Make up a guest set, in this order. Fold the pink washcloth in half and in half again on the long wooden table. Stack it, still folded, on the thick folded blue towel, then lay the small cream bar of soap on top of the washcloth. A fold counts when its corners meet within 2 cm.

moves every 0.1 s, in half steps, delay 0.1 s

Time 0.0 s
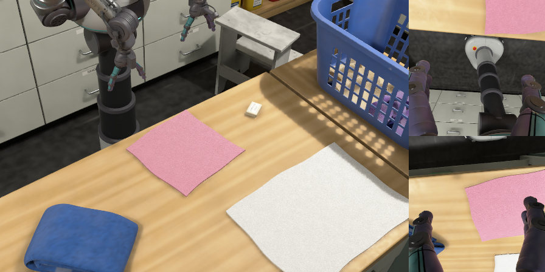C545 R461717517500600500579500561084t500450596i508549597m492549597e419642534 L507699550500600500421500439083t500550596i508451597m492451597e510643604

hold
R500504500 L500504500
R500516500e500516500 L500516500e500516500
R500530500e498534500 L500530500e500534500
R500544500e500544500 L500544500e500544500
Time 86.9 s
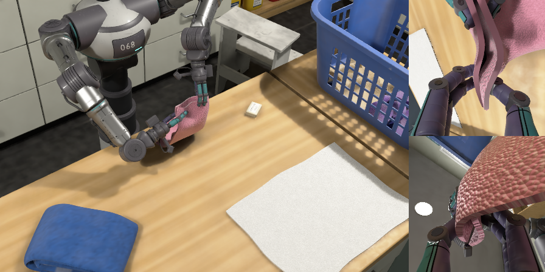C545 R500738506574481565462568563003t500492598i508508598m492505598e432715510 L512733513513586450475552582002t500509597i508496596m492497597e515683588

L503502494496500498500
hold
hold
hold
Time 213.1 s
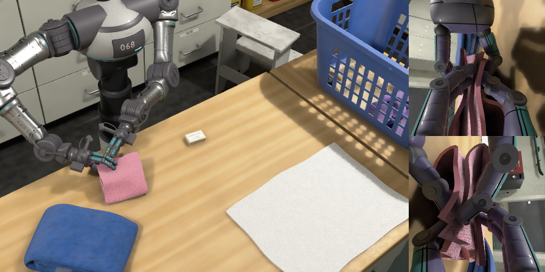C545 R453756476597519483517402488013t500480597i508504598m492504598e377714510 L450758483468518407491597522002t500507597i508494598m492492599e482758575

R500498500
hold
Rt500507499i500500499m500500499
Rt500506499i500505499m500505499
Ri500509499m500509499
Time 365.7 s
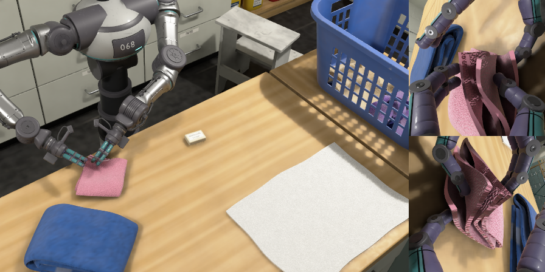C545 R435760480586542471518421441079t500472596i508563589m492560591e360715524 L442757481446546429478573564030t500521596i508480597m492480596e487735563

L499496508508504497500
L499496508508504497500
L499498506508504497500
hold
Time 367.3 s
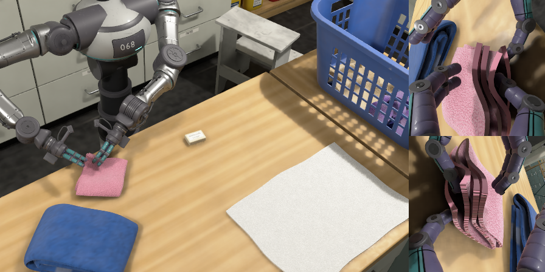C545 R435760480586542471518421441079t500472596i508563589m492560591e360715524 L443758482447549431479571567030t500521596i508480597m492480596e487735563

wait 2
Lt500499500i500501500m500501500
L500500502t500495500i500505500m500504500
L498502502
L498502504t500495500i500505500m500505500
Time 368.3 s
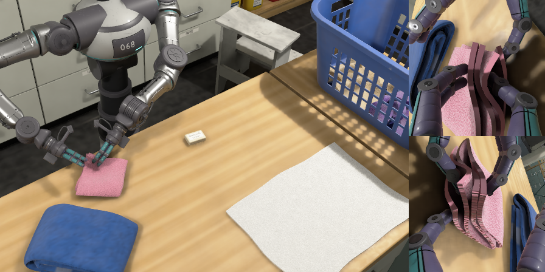C545 R435760480586542471518421441079t500472596i508563589m492560591e360715524 L442759483447549431479571567014t500513596i508488597m492487597e488735563

Li500505500m500504500
Lt500495500i500505500m500505500
Lt500494500i500506500m500505500
Li500507499m500506499
Lt500497499i500508499m500507499
Li500510498m500507499
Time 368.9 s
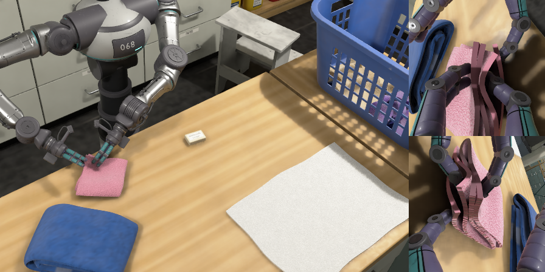C545 R435760480586542471518421441079t500472596i508563589m492560591e360715524 L442759483447549431479571567009t500511598i508491599m492490598e488736563

Li500510498m500508499
Li500510498m500508499
Lm500509499
Li500506497m500509498
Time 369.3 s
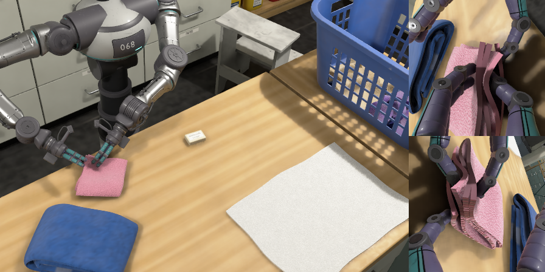C545 R435760480586542471518421441079t500472596i508563589m492560591e360715524 L442759483447549431479571567008t500514598i508495599m492494599e488736563

R500496500498502500500 L500496500498498500500t500490496i500509496m500507496
R500494500494504501500 L500494500498498504500t500484494i500512494m500510494
R500490500490504501500 L502492500497498506500t500480491i500516492m500513492
R502490500490506503500 L504490500497496506500m500514493
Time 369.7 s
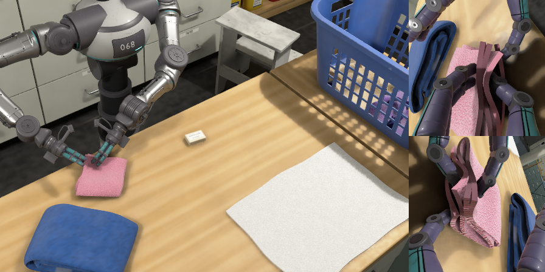C545 R435758479585541467517419444079t500472596i508563589m492560591e360715524 L443758483446547430476571566006t500513597i508496599m492495598e489736563

R502490502492506503500 L504490498496496504500
R502492502492504503500 L504490498496498504500e500508502
R502492500490504503500 L506490497497498506500
R502492500490506501500 L506490497497496506500
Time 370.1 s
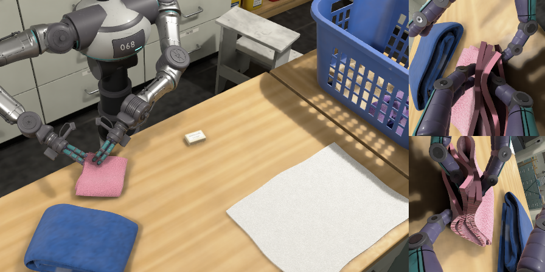C545 R435756479583540461517416449079t500472596i508563589m492560591e359715525 L444756482446542427471572563005t500512597i508496599m492495598e490737564

R502490500490506501500 L506490495497496506500
R502490500492504501500 L504490496499498506500
R502492500494502501500 L504494498498498504500
L502496500
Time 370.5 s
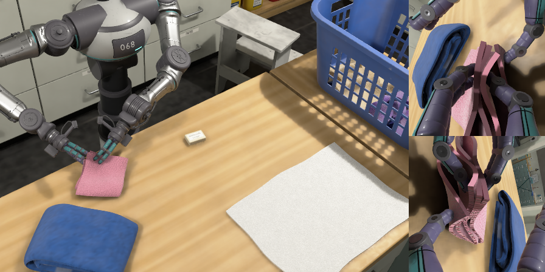C545 R435755479582538457516413453079t500472596i508563589m492560591e358717527 L444754481446540426467572562005t500512597i508496599m492494598e490737564

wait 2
L500500500m500514493
Lt500486494i500511494m500511495
Lt500495497i500500497m500500497
Lt500504499i500489498m500491498
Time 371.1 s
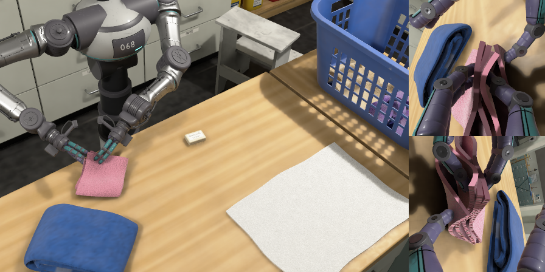C545 R435755479582538457516413453079t500472596i508563589m492560591e358717527 L444754481446539425467572561008t500512596i508493598m492492598e490737564

Lt500506499i500488498m500489498
Lt500507500i500489498m500490499
Li500494499m500494500
Lt500501500i500498500m500498500
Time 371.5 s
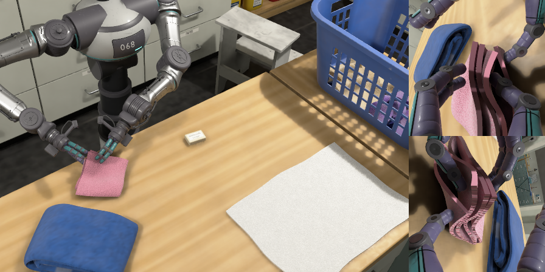C545 R435755479582538457516413453079t500472596i508563589m492560591e358717527 L444754481446539425467572561025t500519596i508482596m492482596e490737564

hold
L500498500
L502496498
L502496498
L502496498
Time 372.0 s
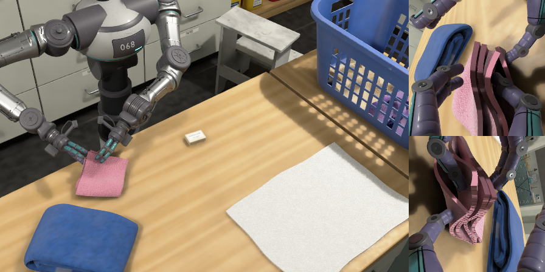C545 R435755479582538457516413453079t500472596i508563589m492560591e358717527 L445754481446539425467572561025t500518596i508482597m492482596e490737564

L502496498
L502496498
hold
L500498498
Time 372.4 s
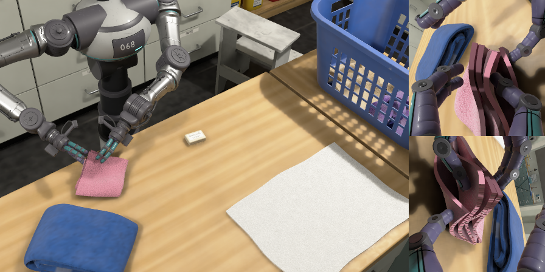C545 R435755479582538457516413453079t500472596i508563589m492560591e358717527 L445753480446539425467572561025t500518596i508482597m492482596e490736563

hold
L500498500
hold
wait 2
R500502500498502504500 L504504500
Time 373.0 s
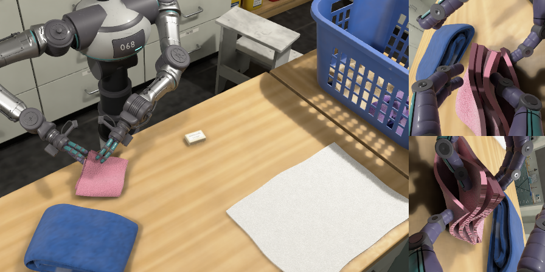C545 R435755479581538456516413453079t500472596i508563589m492560591e358717527 L445753480446539425467572561025t500518596i508482597m492482596e489736563

R502506502497502506500 L506508499500500498500
R504508502497502506500 L506508499498500496500
R504506500497502506500 L506508499498500496500
R504506500497502508500 L506508499500500496500
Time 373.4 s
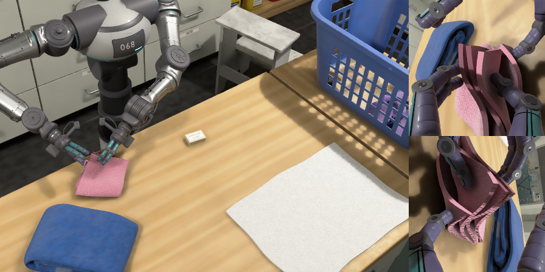C545 R436756479579541454519413455079t500472596i508563589m492560591e359717526 L446755480447540425469573561025t500518596i508482597m492482596e489736564

R504508500497500508500 L506508501500500496500
R504508500497500506500 L506506501
R504506500497502506500 L506506499500500498500
L504504500500500498500
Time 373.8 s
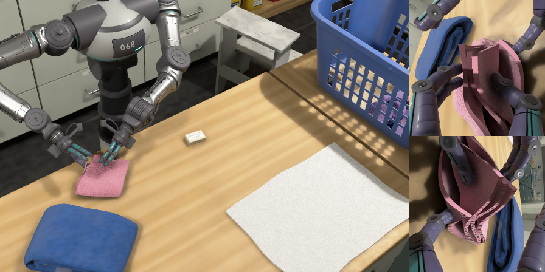C545 R437758479576544453524413457079t500472596i508563589m492560591e360718525 L447756480448541425470574561025t500518596i508482597m492482596e490737564

hold
R500500500
hold
hold
L500500504498500496500
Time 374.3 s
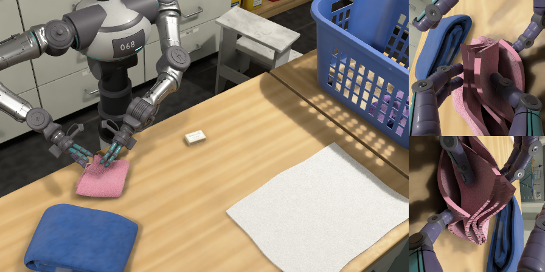C545 R437758479576544452524413457079t500472596i508563589m492560591e360718525 L448757480448541425471574560025t500518596i508482597m492482596e490737564

R498498502 L499502510497500492500
R496498504 L497502512497500490500
R497500506 L495502513497500490500
R497500506 L495502513497500492500
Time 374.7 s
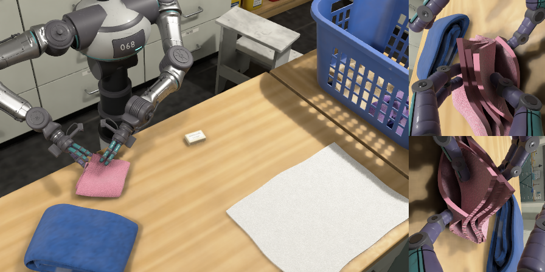C545 R436758479576544452524413457079t500472596i508563589m492560591e359717525 L447757482451542424476577559025t500518596i508482597m492482596e493737564

R496500504 L497502512497500492500
L499502508
hold
hold
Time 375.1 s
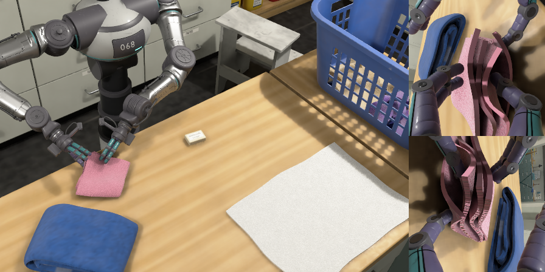C545 R436758480576544452524413457079t500472596i508563589m492560591e359717526 L447758483452543423478579558025t500518596i508482597m492482596e494738565

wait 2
R499500506t500488500i500483508m500487506
R495502513t500492500i500480508m500483506
R494504519t500498500i500480505m500482504
R492504521t500503500i500486501m500486501
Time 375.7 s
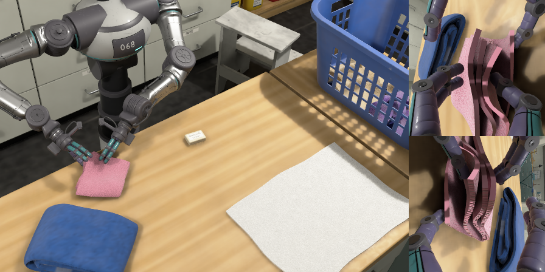C545 R435759483576544452524413457065t500466596i508542597m492542597e358717527 L447758483452543423478579558025t500518596i508482597m492482596e494738565

R490502521i500488500m500488500
R488498521t500502500i500489500m500489500
R484490518t500502500i500490500m500494500 L496500498
R477484515t500503500i500495500m500494500 L492500497498500500500
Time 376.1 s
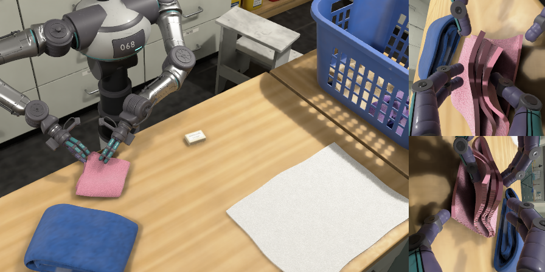C545 R432758486576544452524413457052t500468596i508531597m492531596e355715530 L446758483452543423478579558025t500518596i508482597m492482596e494738565

R473480511t500498500i500499500m500498500 L489500495
R475480507t500501500i500495500m500493500 L489502495498498500500
R480486504t500498500i500498500m500498500 L489500495498498500500
R486490502t500503500i500499500 L489500493498498500500
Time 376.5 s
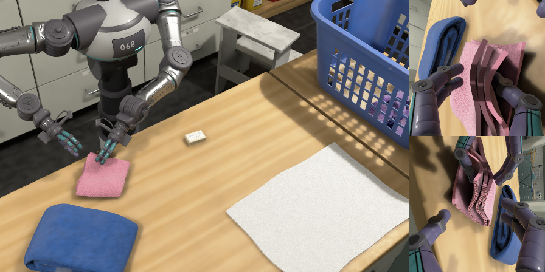C545 R427754488576544452524413457047t500468596i508527597m492526597e353711536 L444758482453542422478579556025t500518596i508482597m492482596e491738564

R492494501i500498500m500498500 L487500493
Rt500509499i500494499m500494499 L489502495498500500500
Rt500502500i500501500m500501500 L494500497498500500500
hold
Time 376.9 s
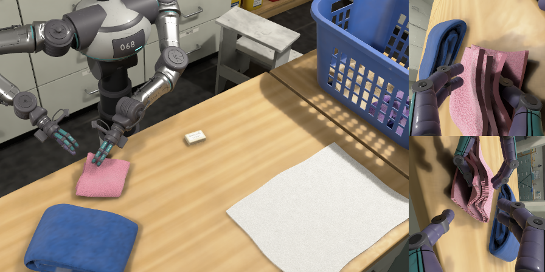C545 R426754488576544452524413457039t500474596i508524596m492524596e352710537 L442758481453541422477580555025t500518596i508482597m492482596e488737564

Rt500498500
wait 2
L500502502t500498500i500501500m500501500
Lt500495500i500505500m500504500
L498502502
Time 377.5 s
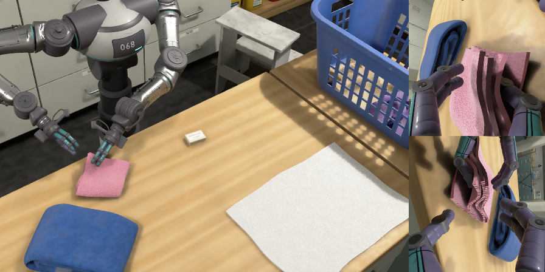C545 R426754488576544452524413457044t500472596i508527597m492527596e352710537 L442758481453541422477580555023t500517596i508483597m492483596e488738564

L498504502t500495500i500505500m500504500
L498504504t500495500i500505500m500504500
Lt500495500i500505500m500504500
L500502502t500495500i500505500m500505500
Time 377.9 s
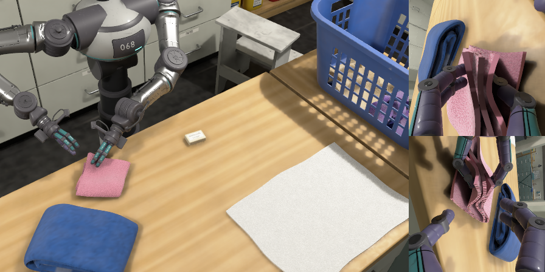C545 R426754488576544452524413457044t500472596i508527597m492527596e352710537 L442759481453541422477580555012t500511596i508489597m492487597e488738564

L500502502t500494500i500506500m500505500
Lt500494500i500506500m500506500
Lt500492499i500507499m500507499
L498500500t500497499i500509499m500508499
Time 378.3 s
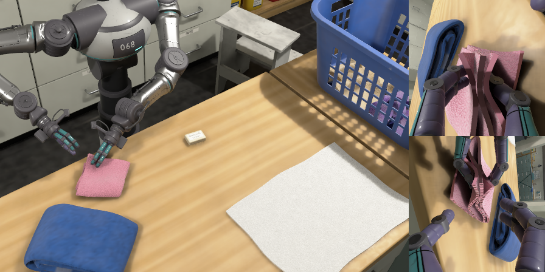C545 R426754488576544452524413457044t500472596i508527597m492527596e352710537 L442759482453541421477580555009t500510598i508491599m492488598e488738564

Li500510498m500509498
Lt500497498i500510498m500510498
Li500510498
Lm500509499
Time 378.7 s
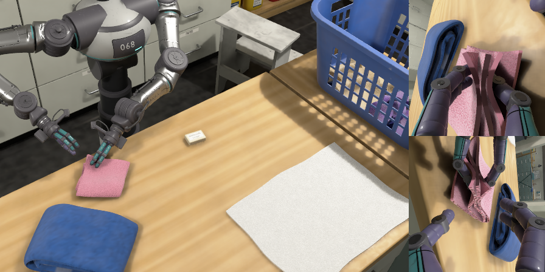C545 R426754488576544452524413457044t500472596i508527597m492527596e352710537 L442759482453541422477580555008t500513598i508495599m492492599e488738564

R492500505496498500500 L497500508498500498500m500509499
R477500515490492499500 L490500523493502491500i500507497m500509498
R466502524488488497500 L485500532488504485500t500487495i500511495m500509495
R466506524485488496500 L485498532488504485500t500481492i500515493m500513493
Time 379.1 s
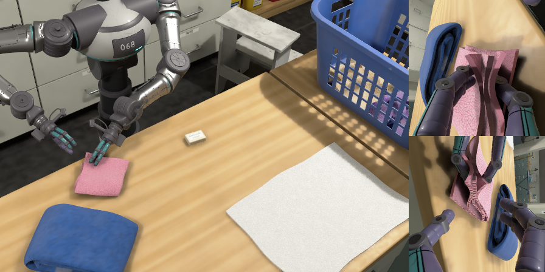C545 R421754491579540454525410465044t500472596i508527597m492527596e350712542 L439760486455539420484585551007t500514598i508497599m492494599e491741566

R470510521485488494500 L485498532488504485500t500478489i500517490m500515491
R474512519485488494500e487546548 L485500532488506485500t500479490i500517491e509512507
R476516519485486494500e491548543 L486502534486508485500e510524515
R478520518483486492500e496546539 L482502534484510486500e506530517
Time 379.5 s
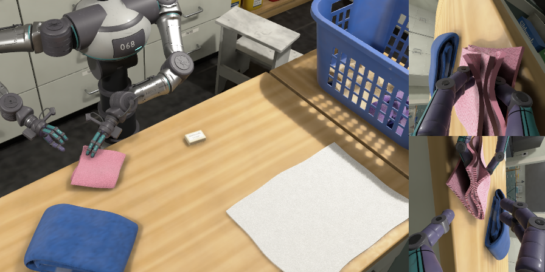C545 R416757495585531458523405477044t500472596i508527597m492527596e347721552 L436760493455537419496590543005t500512598i508498599m492494598e493746568

R480522516483488492500e500546534 L481504532483510488500e504530516
R481522512483488490500e503546528 L477504531483510490500e487546528
R485526510485490492500 L479504528481510492500e457576549
R489526507489492493500 L483506526481510494500e440582559
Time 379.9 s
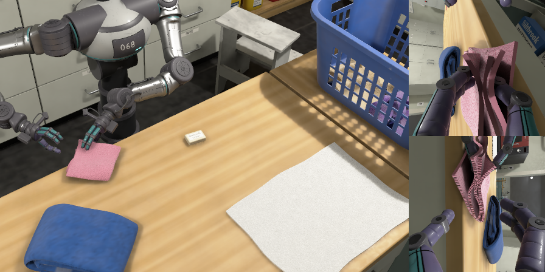C545 R413761498590521461518402489044t500472596i508527597m492527596e347731558 L432760499452530418504595532005t500512598i508498599m492495598e489757575

R494522505491494495500 L490506519485508496500e453556545
L495504509492504497500
R500502500
hold
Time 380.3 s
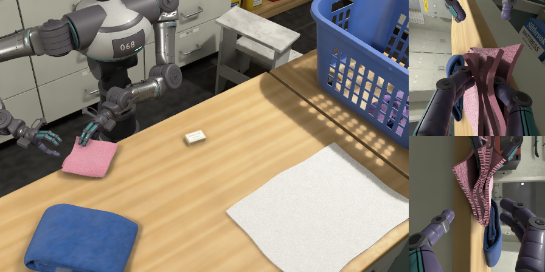C545 R412764498591517463516402494044t500472596i508527597m492527596e348735559 L431761501450526417507596526005t500512598i508497599m492494598e483764581

hold
R502502502500506500500t500499500 L497500506500500498500
R508506501500512500500t500498500i500502500m500502500 L493502511501502494500e491506507
R516508502500514500500 L491502511501504494500e485506508
R522508500500514500500 L491502509501502494500e485506508
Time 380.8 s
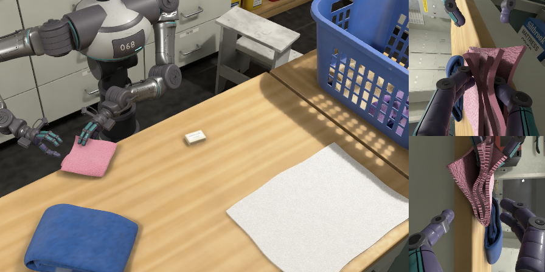C545 R413765498589517458516402493046t500471596i508528597m492528596e348736560 L430762503450527418510596526005t500512598i508498599m492494598e481765582

R530504497 Le490504505
R533502492
R535500488
R531496487
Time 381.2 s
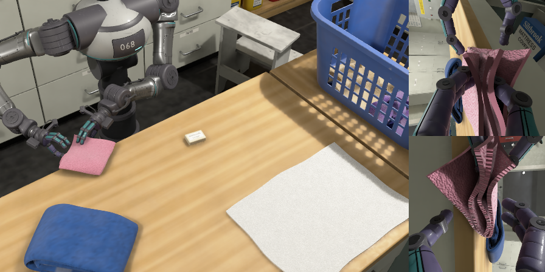C545 R420766497587517454515402492048t500470596i508529597m492529596e350739557 L429762503450529418512596526005t500512598i508498599m492495598e480765583

R521490492
R510488497
R504492500
hold
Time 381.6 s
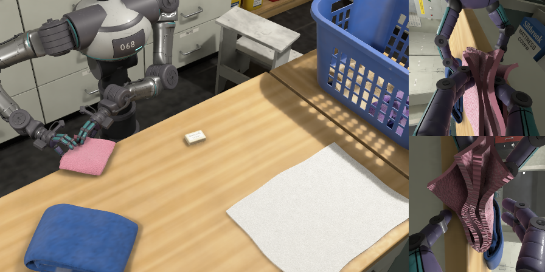C545 R423764496587518454515402492049t500470596i508529597m492529596e350739554 L429762503450529418512596526005t500512598i508498599m492495598e480765583

hold
hold
R496502500t500497500i500504500m500504500
R494506503t500493500i500507500m500507500
R492506505t500489500i500510500m500510500
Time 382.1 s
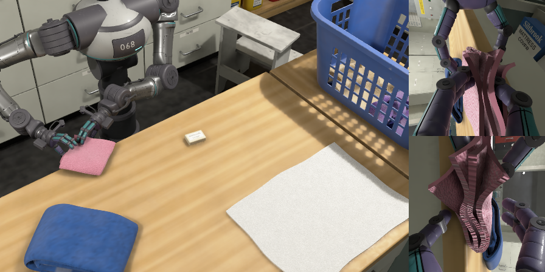C545 R423765496587517454515402492052t500468596i508531597m492531597e350739554 L429762503450529418512596526005t500512598i508498599m492494598e480765583

R490506505t500492500i500507500m500507500
R492508505t500497500
R494508505
hold
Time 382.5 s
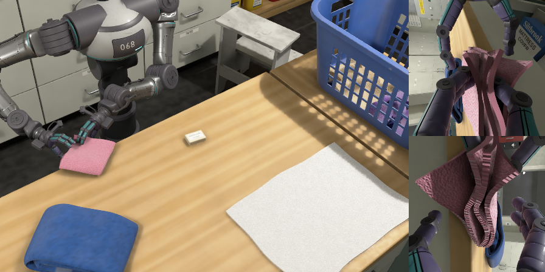C545 R421767497587517454515402492068t500460596i508539597m492539597e350740556 L429762503450529418512596526005t500512598i508498599m492494598e480765583

hold
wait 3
R494494501t500504500i500497500m500496500 L500498500
R486490502t500508500i500494500m500493500 L500496500
R484486504t500510500i500491500m500490500 L500494500
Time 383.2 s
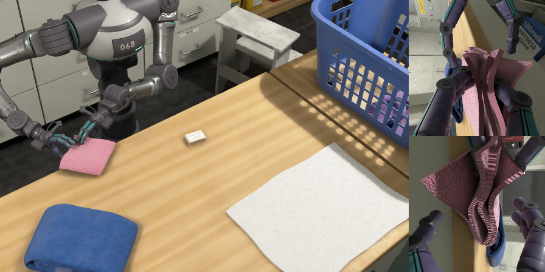C545 R420766497587517454515402492064t500462596i508537597m492537597e349739557 L429762503450529418512596526005t500512598i508498599m492494598e480765582

R487484505t500509500i500489500m500489500 L500494500
R490482505t500507500i500490500m500495500 L502494500
R496484504t500505500i500496500m500495500
R504488502t500502500m500499500 L500496500
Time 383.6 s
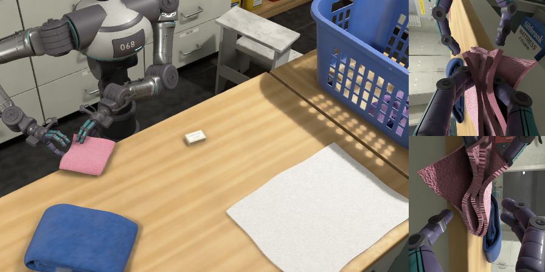C545 R417763498587517454515402492043t500472596i508526597m492527597e348736559 L429760503450529418512596526005t500512597i508498599m492494598e480765582

R510492499t500499500i500496500m500495500 L500496500
R518496498t500501500i500499500m500499500 L500496500
R524498497t500502500i500498500m500499500
R528500495t500509498i500495499m500495499
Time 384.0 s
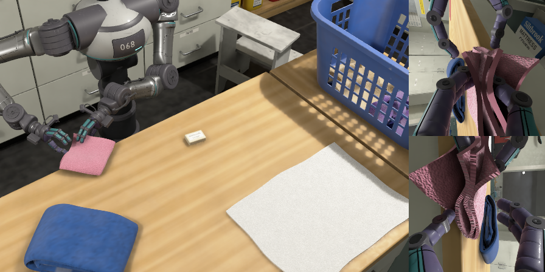C545 R420761498587517454515402492040t500473596i508524597m492524597e349736557 L429760503450529418512596526005t500512597i508497599m492494598e480765582

R525502493t500502500i500499500m500499500
R516500496
R506500499
Ri500501500
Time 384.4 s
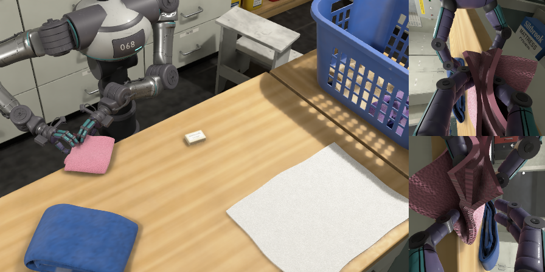C545 R424762497587517454515402492035t500476596i508522597m492523597e349737554 L429760503450529418512596526005t500512597i508497599m492494598e480765582

Rt500499500
hold
hold
R490500505
R479500510
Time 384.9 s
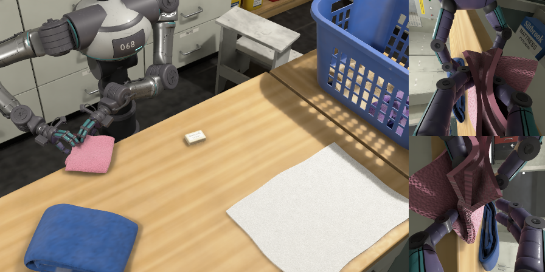C545 R423762497587517454515402492037t500476596i508523597m492523597e349737555 L429760503450529418512596526005t500512597i508497599m492494598e480765582

R471502513
R467502514
R467502512500504500500
R469504511500508500500 L502500498
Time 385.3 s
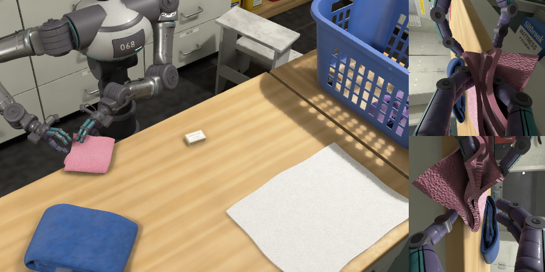C545 R417762499586517453515402492037t500475596i508523597m492523597e348736561 L429760503450529418512596526005t500512597i508497599m492494598e480765582

R479502510500510500500 L504498496502502500500
R487500507500510500500 L505498493506500501500
L511500489508498503500
L516498482509498505500
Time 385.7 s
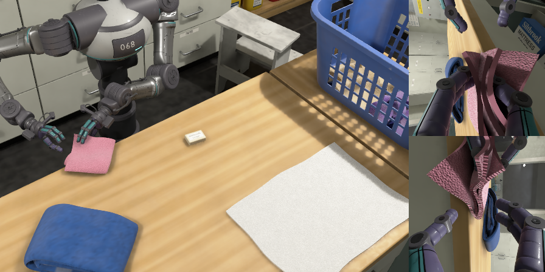C545 R414763501583517447515402491037t500475596i508523597m492523597e348736566 L430760502450531419511595530005t500512597i508497599m492494598e481763580

R500500500 L520498478511496505500e520480478
L521498476510496503500e525472475
L522500478510496503500e522474478
L520500480508496501500e516478482
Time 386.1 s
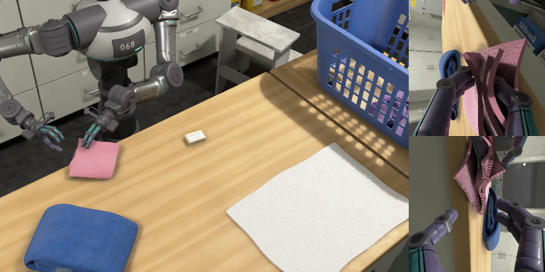C545 R414763501583517448515402491037t500475596i508523597m492523597e348736566 L434760497451535421507593537005t500512598i508498599m492495598e485759576

L514500482506496499500e510482485
L511498487504496500500e507484489
Le503492494
hold
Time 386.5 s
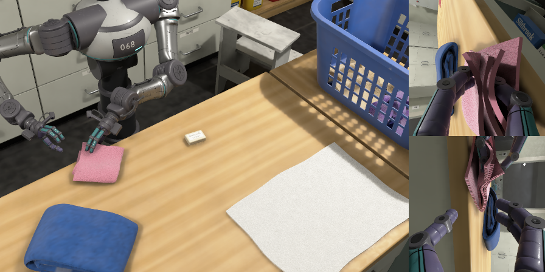C545 R413763501583517448515402491037t500475596i508523597m492523597e348736566 L437760494453538421506591540005t500512598i508498599m492495598e487755573

hold
L500500500
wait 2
R491480495507492509500t500504500i500496500m500497500 L497502506496500498500
R487464489512482521500t500505500i500495500m500495500 L491504511490502499500
R493462489513476527500t500505500i500495500 L489506513488502499500
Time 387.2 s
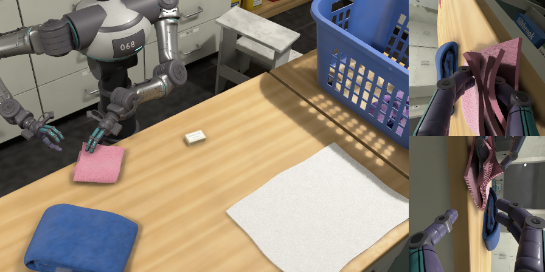C545 R412759500585526454523403488032t500478596i508521597m492521597e346727562 L436760495453536419507593537005t500512598i508498599m492495598e487757575

R499466490511476527500t500505500i500495500m500495500 L489504513488504499500
R505472487511476525500t500505500i500494500m500495500 L489504513488504499500
R508476483509476525500t500505500i500494500m500495500 L491504511488504501500
R512480479509474525500t500505500i500494500m500495500 L491506507488506501500
